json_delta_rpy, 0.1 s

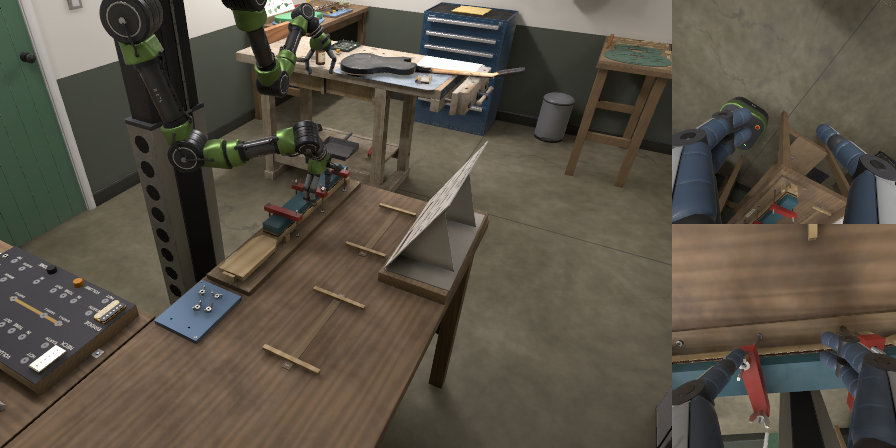R 454 53 982, 0 0 -100, 0 -100 0, 82, tips 0 -51 145, 12 48 147, -12 48 147. L 79 700 1147, 0 0 -100, 87 50 0, 71, tips 0 45 145, 12 -43 146, -12 -44 146. Base. Camera 1129 -1088 1787, -39 72 -57, 88 48 2

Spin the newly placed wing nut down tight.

{"right": {"position": {"x": -3.4, "y": -2.7, "z": -0.5}, "grip": 0.64}}
